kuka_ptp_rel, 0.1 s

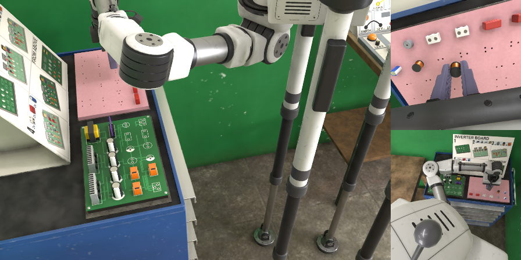R joints -53 106 85 120 -106 -87 -85, 650 -61 1032, 0 0 -100, -32 95 0, 17. Torso joints 686. Base. Camera 308 914 1732, 8 -71 -70, -100 -10 -2

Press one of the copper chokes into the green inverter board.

PTP_REL {A1 -2.39, A2 0.10, A3 -0.57, A4 1.06, A5 -0.32, A6 -0.12, A7 1.24}
GRIP(0.0)
SET_torso({t1 -2.1})
